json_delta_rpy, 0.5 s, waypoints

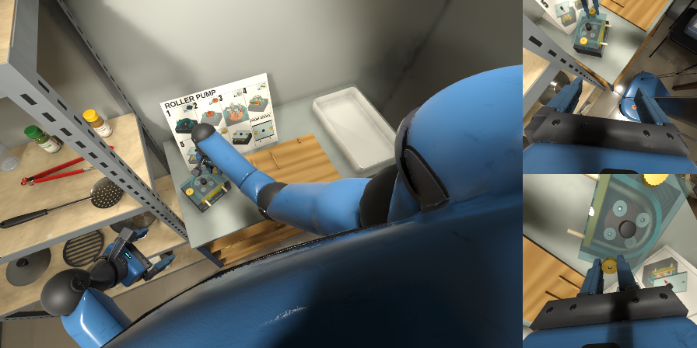R 566 -91 94, 0 0 -100, 66 76 0, 27. L 335 156 255, 32 -48 -82, -92 -36 -15, 94. Camera 86 -30 912, 41 -23 -88, -48 -88 0

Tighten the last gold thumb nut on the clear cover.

{"right": {"position": {"x": 1.5, "y": -1.5, "z": -0.4}, "rotation": {"roll": -0.1, "pitch": 0.2, "yaw": -62.8}, "grip": 0.00}, "left": {"position": {"x": 0.5, "y": -0.6, "z": -0.1}}}
